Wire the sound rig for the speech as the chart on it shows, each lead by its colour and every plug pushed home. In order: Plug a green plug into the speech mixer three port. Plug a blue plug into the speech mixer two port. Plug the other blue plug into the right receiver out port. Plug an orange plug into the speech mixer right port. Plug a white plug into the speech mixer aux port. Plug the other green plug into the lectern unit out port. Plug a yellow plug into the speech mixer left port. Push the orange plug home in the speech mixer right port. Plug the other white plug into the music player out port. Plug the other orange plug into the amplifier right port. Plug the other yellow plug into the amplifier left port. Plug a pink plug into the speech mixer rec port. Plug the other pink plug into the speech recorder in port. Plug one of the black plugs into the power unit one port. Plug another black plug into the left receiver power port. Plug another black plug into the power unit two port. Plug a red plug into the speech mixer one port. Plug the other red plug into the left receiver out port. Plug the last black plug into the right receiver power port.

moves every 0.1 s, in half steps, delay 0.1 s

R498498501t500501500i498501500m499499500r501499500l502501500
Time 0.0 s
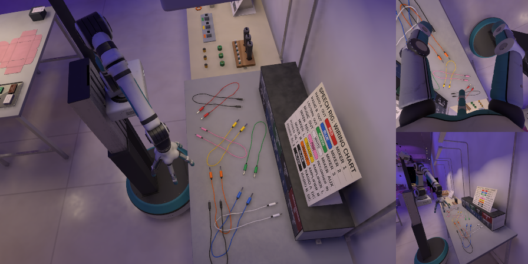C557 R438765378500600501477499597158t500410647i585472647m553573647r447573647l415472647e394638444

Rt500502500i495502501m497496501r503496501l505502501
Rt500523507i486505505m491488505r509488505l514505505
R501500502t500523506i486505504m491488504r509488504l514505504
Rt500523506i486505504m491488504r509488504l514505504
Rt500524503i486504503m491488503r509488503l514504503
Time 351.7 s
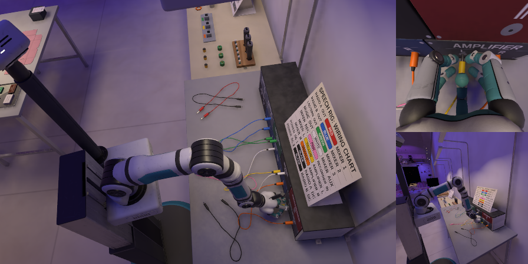C557 R557831349569572506448556436029t500475647i524492646m513518646r512483593l478493647e483689345

R467516499500504504500
R480510500
R493502499
hold
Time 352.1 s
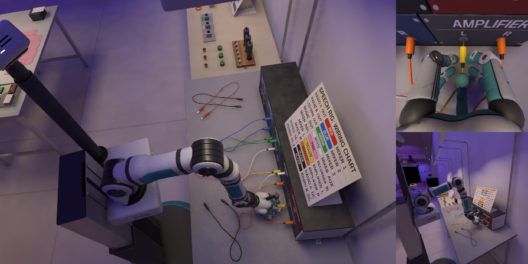C557 R550835349567574504444554437029t500475647i524492647m513518646r512483593l478493647e483690345

Ri499501500
Rm496495500l506502500
Ri499500500m495492497l509503497
Rm494492497l510503496
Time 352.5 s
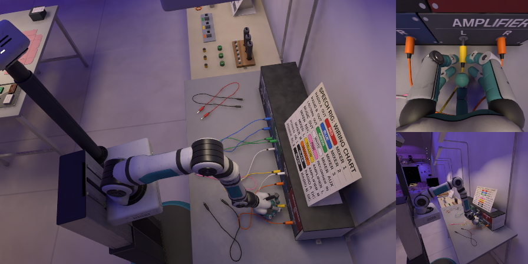C557 R550835349567574504444554437027t500475647i523493647m511515646r512483593l482495647e483690345

Rm494491495l511503495
Rm494492496l510503496
Rm494492496l509503496
Rm495493496l509503496
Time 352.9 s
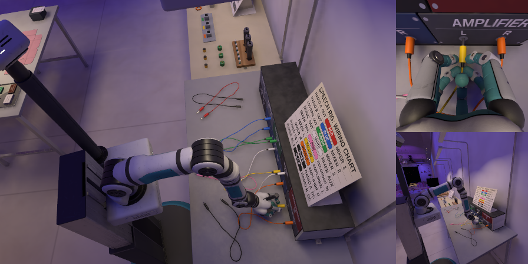C557 R550835349567574504444554437021t500476647i523492647m506507643r512483593l492497642e483690345

Rm494492495l509503495
Rm493492494l510504494
Rl510504494
Rm491492493
Rm490492492
Rm489493492l510504493
R502498499
R507492497m488494492
R513488495m487494492
R518490497
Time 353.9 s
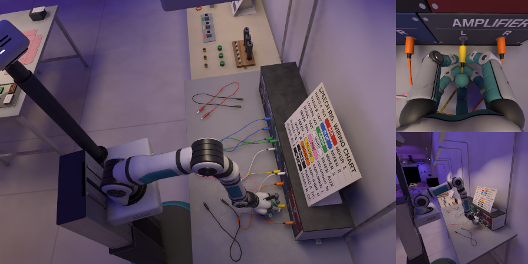C557 R551834349567575504444554437020t500476647i523492647m505507643r512483593l492497643e483689345

R522496500l512503492
R522498502
R522496502m490492492l513501492
R524496501m492491492l514499492
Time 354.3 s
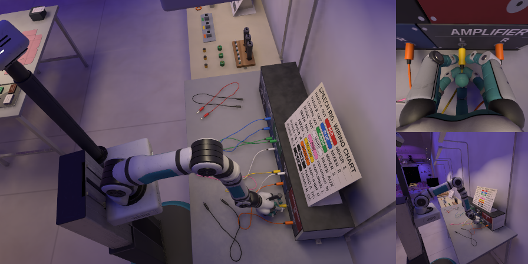C557 R554834348566575504444553437021t500476647i523492647m503510643r512483593l490500643e483690345

R526496500
R524496501
R520494500
R520494500
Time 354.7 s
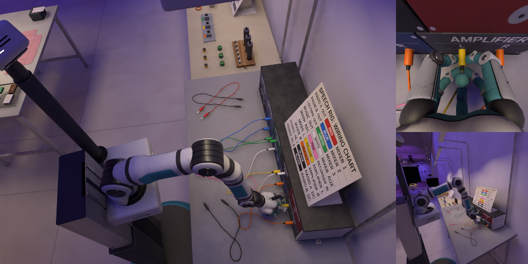C557 R557834349566575504444553437021t500476647i523492647m503510643r512483593l490500642e483690345

R515494500
R502496499
R491496499
R493496499
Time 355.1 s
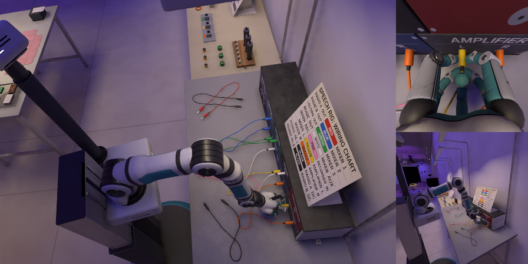C557 R556834349566575504444553437021t500476647i523492647m503510643r512483593l490500643e483690345

hold
Rl513501493
Rl512502492
Rm503505500l495498500
Rl494498500
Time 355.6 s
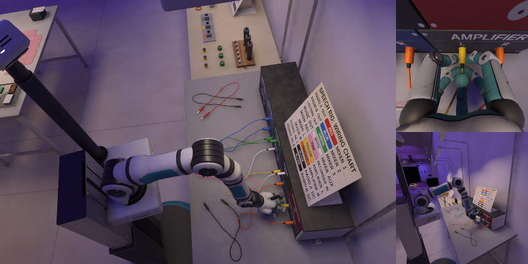C557 R555834349566575504444554437021t500476647i523492647m504508643r512483593l491499643e483690345

Rm504505500
Rm505504500l493497501
Rm505504503l494497503
Rm503502503l497498503
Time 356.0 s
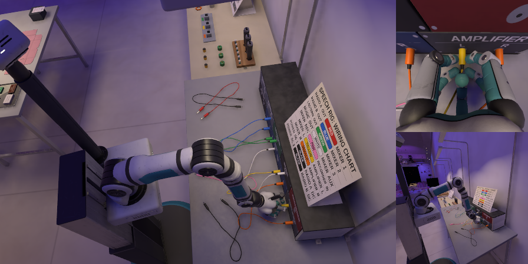C557 R556833349567574504444554437025t500476647i523492647m508514642r512483593l484496643e483690345

R497498499m501500502l500499502
Rm500499502l501500502
hold
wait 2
R491488499
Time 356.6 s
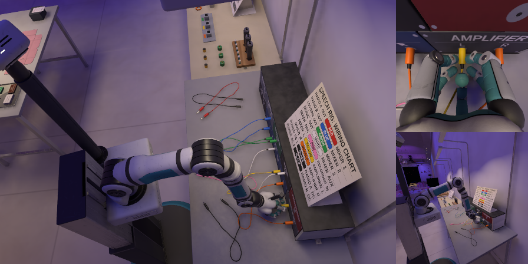C557 R556833349567574504444554437026t500476647i523492647m510515646r512483593l482495646e483690345

R482478499
R466464497
R446456495501500502500
R428450493500492504500
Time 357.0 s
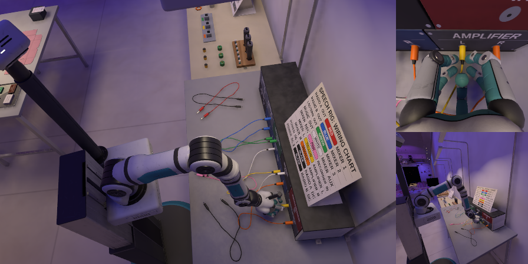C557 R552829349567574504444554437026t500476647i523492647m510515646r512483593l483495646e481685345

R417448494499482507500
R416454501499464507500
R418464511498448505500
R424476521499440503500
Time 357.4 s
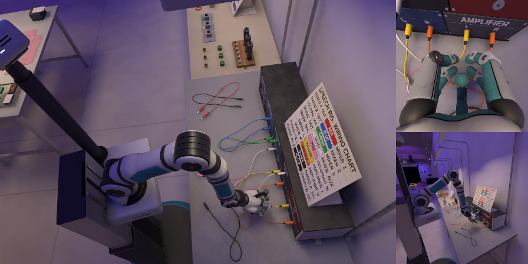C557 R532817349561577516456550426026t500476647i523492647m510515646r512483593l483495646e472669338

R433484532501436502500
R442490537501436502500
R447492539500436500500
R452496542499434498500
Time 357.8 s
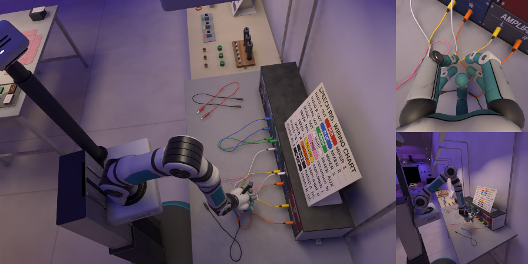C557 R519814356549578538488549414026t500476647i523492647m510515646r512483593l483495646e469666334

R458498544497434499500
R459498543497434499500
R459498543497434497500
R463498541495436498500
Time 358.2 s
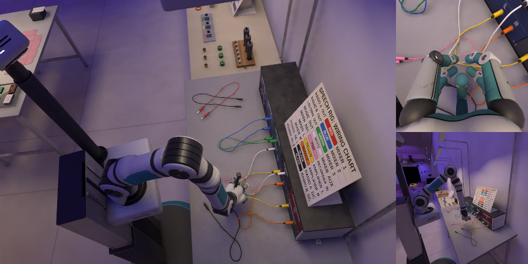C557 R508813367523579557537547420026t500476647i523492647m510515646r512483593l483495646e469666335

R464498539492436497500
R467498535491436495500
R469498535492436497500
R468498533492438497500
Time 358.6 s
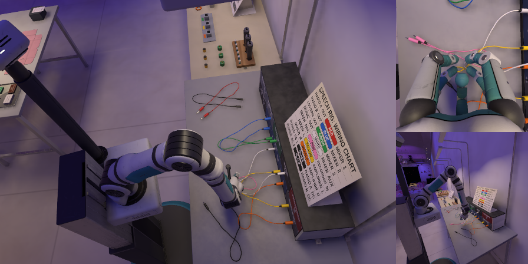C557 R500813374501582558568542440026t500476647i523492647m510515646r512483593l483495646e469666340

R468498533490438496500
R469498535490438496500
R470498537490438496500
R466502538488438496500
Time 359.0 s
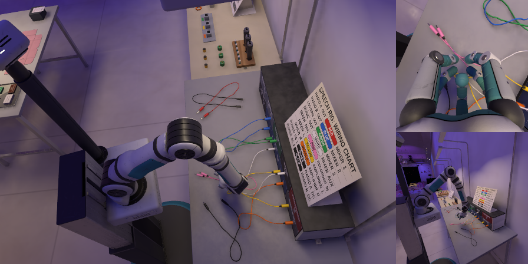C557 R492813383475586544592535481026t500476647i523492647m510515646r512483593l483495646e469665353

R464506539488442496500
R460522539491448499500
R460536534493458503500
R470538521495476504500
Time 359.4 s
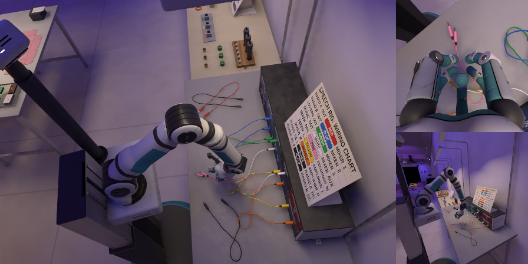C557 R485816390464590525593534515026t500476647i523492647m510515646r512483593l483495646e468667363

R482532510499492503500
R489518500501498502500
hold
R499498498
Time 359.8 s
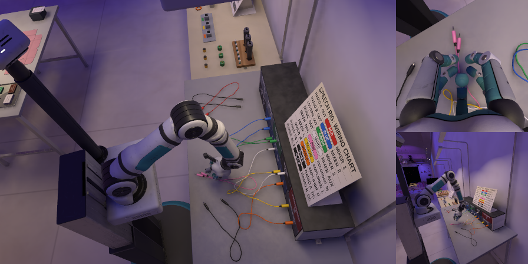C557 R480823393459589519590536525026t500476647i523492647m510515646r512483593l483495646e471673369

hold
Rm499498500l502500500
hold
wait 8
R475508502500494506500
